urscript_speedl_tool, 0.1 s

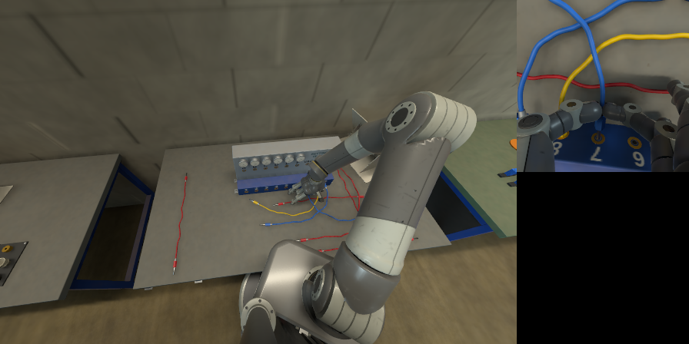R 273 859 422, 5 100 4, -98 6 -17, 0, tips 0 -14 159, 30 94 177, 0 9 162, -30 93 177. Base. Head 24 56. Camera 1697, 0 83 55, 100 0 0

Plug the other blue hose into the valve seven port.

speedl(in_tool([-0.011, -0.003, -0.005, 0.04, -0.42, -0.23]), a=5)
rq_move(255)
set_thumb([0.000, 0.000, 0.000])
set_index([0.000, 0.033, -0.016])
set_middle([0.000, 0.000, 0.000])
set_ring([0.000, 0.033, -0.017])
set_base([0.000, 0.000, 0.00])
set_head([0.00, 0.00])
